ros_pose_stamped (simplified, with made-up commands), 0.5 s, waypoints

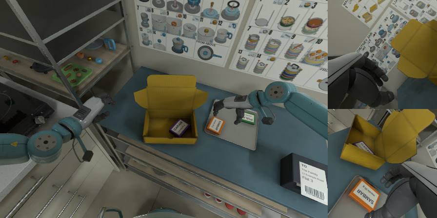R 494 -262 80, 0 0 -100, 53 85 0, 72, tips 15 3 125, 21 90 125, 4 90 125. L 463 198 182, 64 -18 -75, -65 40 -65, 24, tips 15 -27 124, 21 -67 126, 4 -66 125. Base. Head 0 52. Camera 118 0 620, 61 0 -79, 0 -100 0
right_pose: {position: {x: 0.4937, y: -0.2623, z: 0.0804}, orientation: {x: -0.275, y: -0.961, z: 0.000, w: 0.001}}
right_gripper: {position: 0.0720}
right_thumb: {thumb_x: 0.0153, thumb_y: 0.0029, thumb_z: 0.1245}
right_index: {index_x: 0.0212, index_y: 0.0902, index_z: 0.1253}
right_middle: {middle_x: 0.0036, middle_y: 0.0897, middle_z: 0.1254}
left_pose: {position: {x: 0.4625, y: 0.1982, z: 0.1819}, orientation: {x: -0.485, y: 0.800, z: -0.258, w: 0.241}}
left_gripper: {position: 0.0241}
left_thumb: {thumb_x: 0.0152, thumb_y: -0.0274, thumb_z: 0.1244}
left_index: {index_x: 0.0212, index_y: -0.0667, index_z: 0.1259}
left_middle: {middle_x: 0.0040, middle_y: -0.0661, middle_z: 0.1249}
base: {forward: 0.0000, left: 0.0000, turn_left: 0.000}
head: {pan: 0.001, tilt: 0.908}

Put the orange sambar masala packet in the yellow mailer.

right_pose: {position: {x: 0.4943, y: -0.2426, z: 0.0306}, orientation: {x: -0.276, y: -0.961, z: 0.001, w: -0.001}}
right_gripper: {position: 0.0722}
right_index: {index_x: 0.0211, index_y: 0.0904, index_z: 0.1252}
right_middle: {middle_x: 0.0035, middle_y: 0.0901, middle_z: 0.1254}
left_pose: {position: {x: 0.4620, y: 0.1979, z: 0.1822}, orientation: {x: -0.484, y: 0.800, z: -0.258, w: 0.241}}
left_gripper: {position: 0.0239}
left_thumb: {thumb_x: 0.0151, thumb_y: -0.0275, thumb_z: 0.1244}
left_index: {index_x: 0.0213, index_y: -0.0666, index_z: 0.1259}
left_middle: {middle_x: 0.0039, middle_y: -0.0668, middle_z: 0.1251}
base: {forward: -0.0001, left: 0.0001, turn_left: 0.000}
head: {pan: 0.002, tilt: 0.908}
